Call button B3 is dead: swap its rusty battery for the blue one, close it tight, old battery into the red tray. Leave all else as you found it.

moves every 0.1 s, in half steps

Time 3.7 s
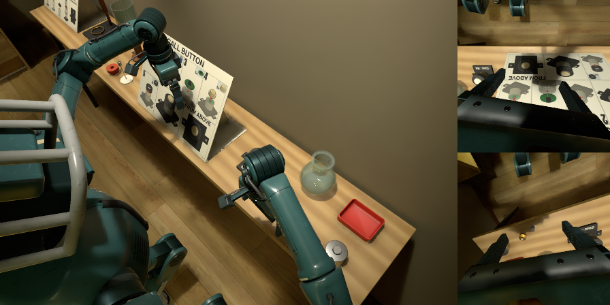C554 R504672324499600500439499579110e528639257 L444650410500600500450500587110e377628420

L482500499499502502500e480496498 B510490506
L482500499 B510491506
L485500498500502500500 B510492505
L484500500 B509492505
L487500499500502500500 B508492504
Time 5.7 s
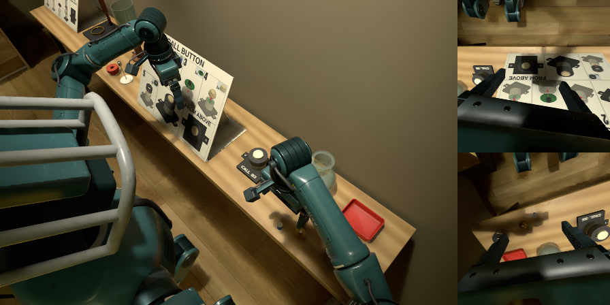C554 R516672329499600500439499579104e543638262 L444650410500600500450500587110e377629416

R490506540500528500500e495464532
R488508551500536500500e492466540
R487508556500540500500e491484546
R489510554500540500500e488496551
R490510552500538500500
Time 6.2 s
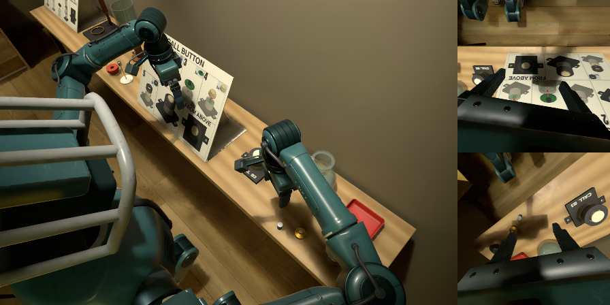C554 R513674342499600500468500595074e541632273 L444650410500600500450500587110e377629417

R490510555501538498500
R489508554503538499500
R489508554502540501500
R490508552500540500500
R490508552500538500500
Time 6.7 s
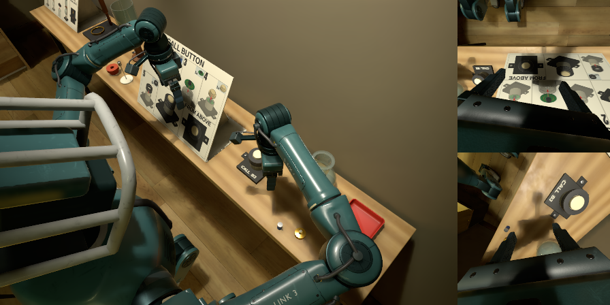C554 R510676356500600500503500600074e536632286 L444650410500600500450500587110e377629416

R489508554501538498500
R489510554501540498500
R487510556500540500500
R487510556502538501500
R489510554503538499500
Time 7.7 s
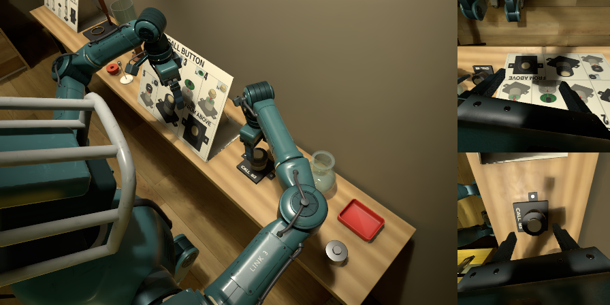C554 R504684382501600500562500579074e520634309 L444650410500600500450500587110e377629417

R501522505502504501500
hold
hold
hold
R498516499
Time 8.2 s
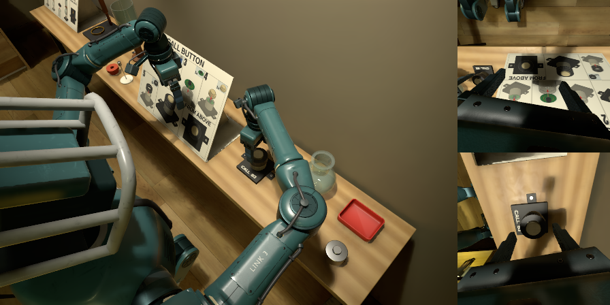C554 R504686382500600501563499578074e520635309 L444650410500600500450500587110e377629416

R498534499
R499542497
R501534498
R501522498
hold
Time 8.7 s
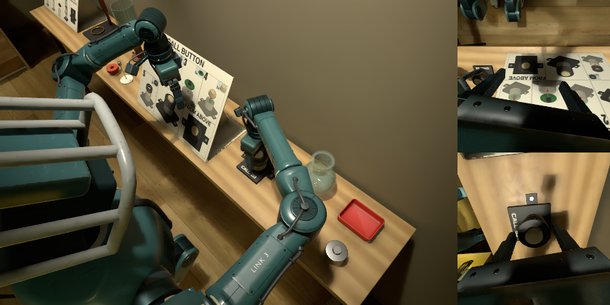C554 R504694382500600501563499578074e520640308 L444650410500600500450500587110e377629416

hold
R500500500500500500474
hold
hold
hold
hold
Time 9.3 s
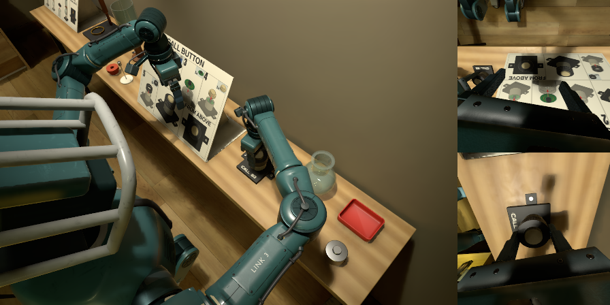C554 R504695382500600501563499578058e520640308 L444650410500600500450500587110e377629416

hold
R498498499500494500500
R498498499500460500500
R497498501500422500500
R497500501500404500500
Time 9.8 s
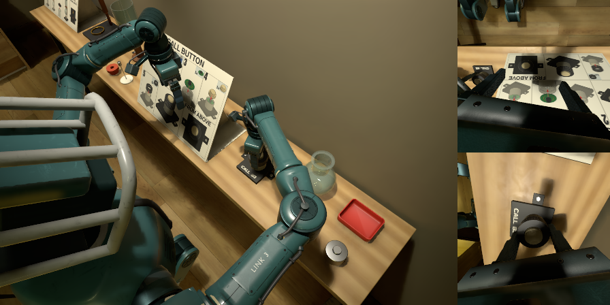C554 R504695382500600501532499595058e520640308 L444650410500600500450500587110e377629417

R497500501500402500500
R497500501500400500500
R497500498500400500500
R497500498500400500500
R497500498500400500500
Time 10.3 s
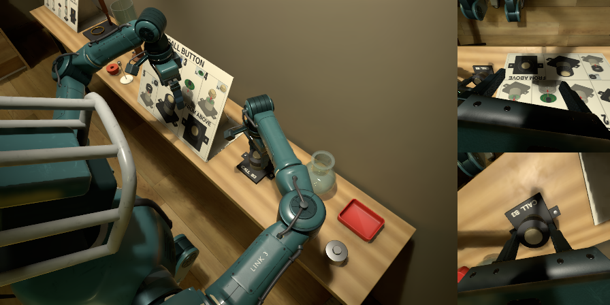C554 R505694382499600500447499585058e520639309 L444650410500600500450500587110e377629417

R497498498500400500500
R497498498500400500500
R497498498500400500500
R498498496500404500500
R499498497500426500500
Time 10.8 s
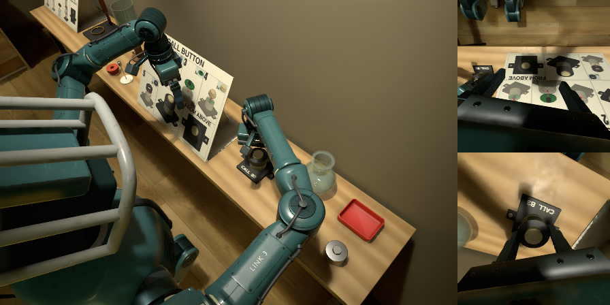C554 R505694382499600500401499515058e520639309 L444650410500600500450500587110e377629416

R499500497500452500514
R499500497500476500509
hold
hold
R500498500500508500500
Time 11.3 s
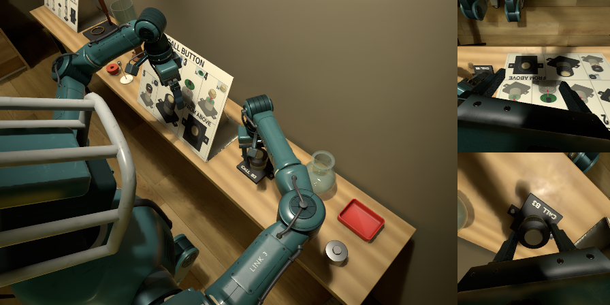C554 R505694382499600500400499500067e520639309 L444650410500600500450500587110e377629416

R500498500500546500500
R500500500500586500500
R500500500500608500500
R500500500500614500500
R500500500500614500500
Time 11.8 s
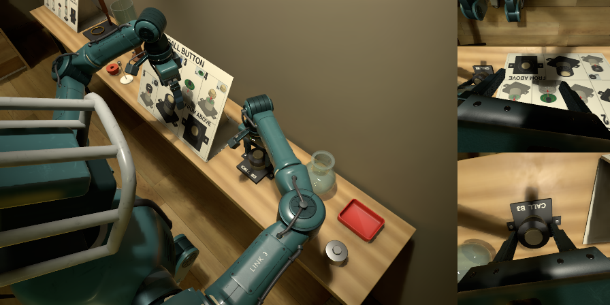C554 R504694382499600500432499573067e520639309 L444650410500600500450500587110e377629416

R500500500500614500500
R500502500500614500500
R500502500500614500500
R500500500500614500500
R500500500500612500500
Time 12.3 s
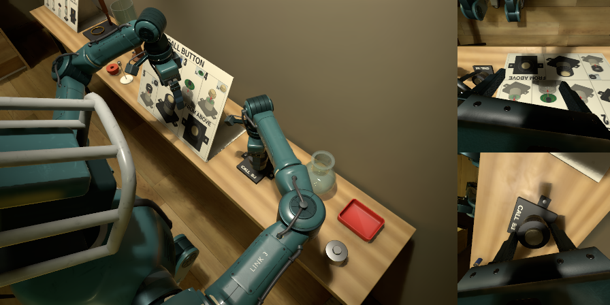C554 R504694382500600501527500596067e520639309 L444650410500600500450500587110e377629416

R500500500500614500500
R501500498500614500500
R503500499500614500500
R502500501500614500500
R499500502500612500500
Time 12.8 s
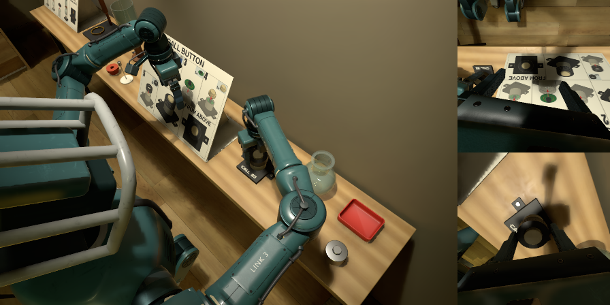C554 R504694382500600500597500526067e520639309 L444650410500600500450500587110e377629416

R497500501500612500500
R500500500500614500500
R500500500498614499500e498508499
R500500500498612499500
R497500501500614500500
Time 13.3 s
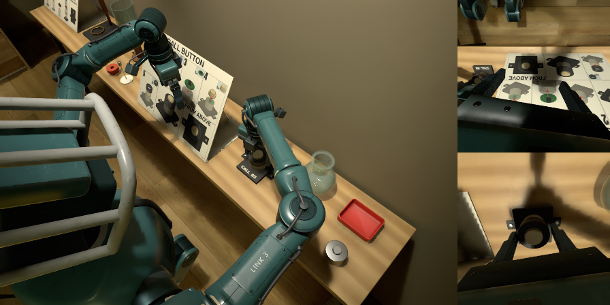C554 R504694383501600499572499431067e520640309 L444650410500600500450500587110e377629416

R500500500500614500500
R500500500500614500500
R500500500500614500500
R500500500500612500500
R500500500500614500500
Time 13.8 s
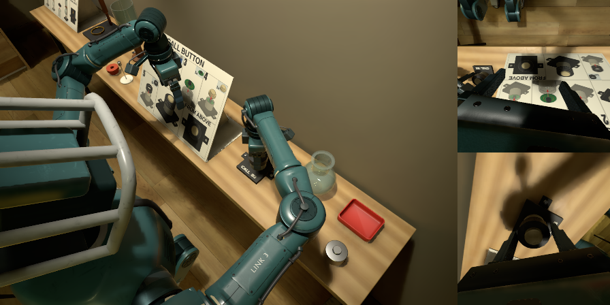C554 R505694383500600499478499402067e520640309 L444650410500600500450500587110e377629416

R500500500500616500500
R500500500500614500500
R500500500500606500500
R500500500500568500500
hold
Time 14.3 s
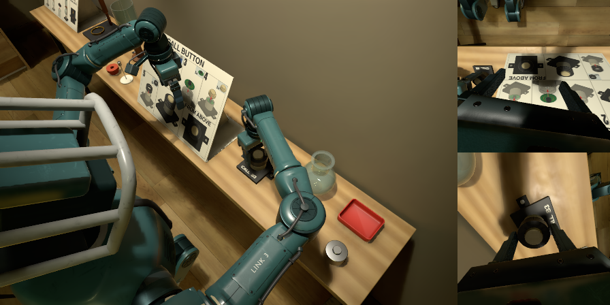C554 R505694382500600500414500450067e520641309 L444650410500600500450500587110e377629416

hold
hold
R500500500500500500481
hold
hold
hold
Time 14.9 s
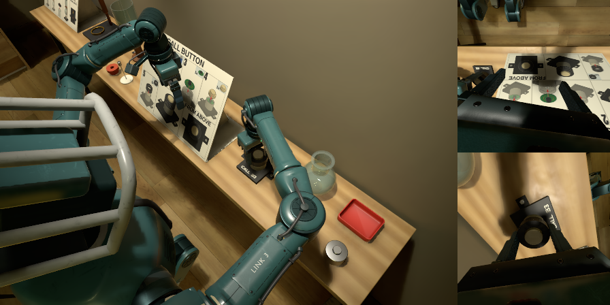C554 R505694382500600500414500450058e520641309 L444650410500600500450500587110e377629416

hold
hold
R500500500499476502500
R500500500500432500500
R500498500500402500500
R500498500500390500500
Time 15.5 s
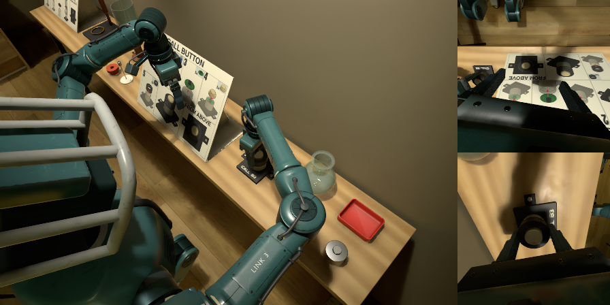C554 R505694383500600500440500420058e520641309 L444650410500600500450500587110e377629416

R500498500500388500500
R500498500498388499500
R500498500498388499500
R500498500500390500500
R500498500500390500500
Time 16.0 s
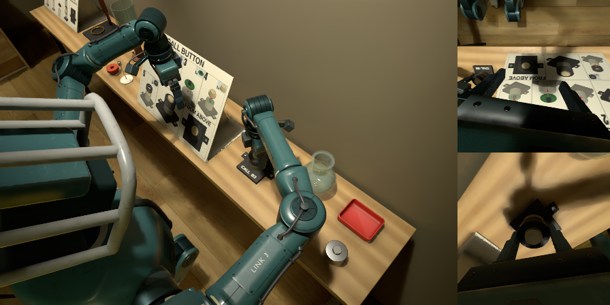C554 R504694383500600500536500407058e520640309 L444650410500600500450500587110e377629416

R500498500500388500500
R500498500500388500500
R500500500500390500500
R500500500500390500500
R500500500500388500500
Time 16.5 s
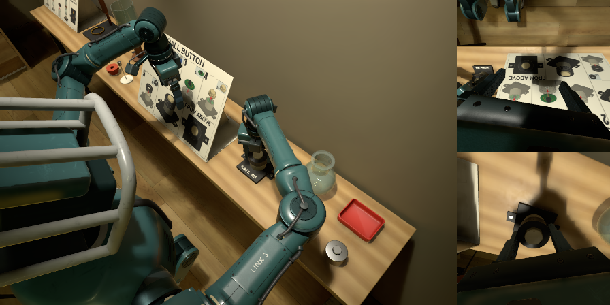C554 R504694382500600500598500481058e520640309 L444650410500600500450500587110e377629416

R500500500500388500500
R500500500500390500500
R500500500500388500500
R499500502500388500500
R497500501500388500500
